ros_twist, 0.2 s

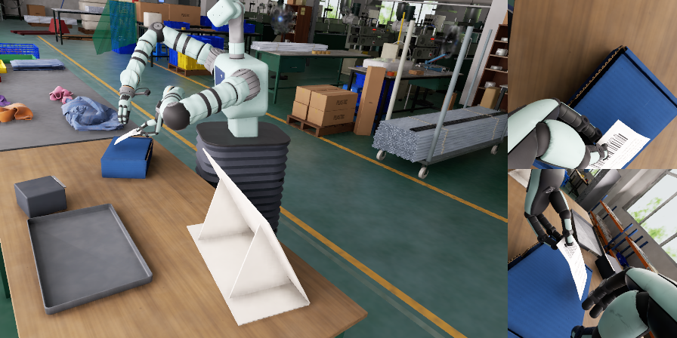R 490 -48 956, 6 16 -99, 34 93 17, 20, tips 13 23 104, 18 55 105, 4 56 105. L 437 69 953, 93 -16 -32, 31 -6 95, 0, tips 14 -36 104, 19 -43 105, 4 -44 105. Base. Camera 479 1553 1462, -32 -86 -40, -95 30 10

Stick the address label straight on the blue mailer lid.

right_twist: {linear: {x: 0.013, y: 0.027, z: -0.012}, angular: {x: -0.02, y: 0.04, z: 0.04}}
right_gripper: {position: 0.030}
right_thumb: {thumb_x: -0.001, thumb_y: -0.030, thumb_z: 0.000}
right_index: {index_x: 0.000, index_y: 0.031, index_z: 0.000}
right_middle: {middle_x: 0.000, middle_y: 0.029, middle_z: 0.000}
left_twist: {linear: {x: 0.001, y: -0.011, z: -0.013}, angular: {x: 0.00, y: 0.00, z: 0.00}}
left_gripper: {position: 0.000}
left_thumb: {thumb_x: 0.000, thumb_y: 0.000, thumb_z: 0.000}
left_index: {index_x: 0.000, index_y: 0.000, index_z: 0.000}
left_middle: {middle_x: 0.000, middle_y: 0.000, middle_z: 0.000}
cmd_vel: {linear: {x: 0.000, y: 0.000}, angular: {z: 0.00}}
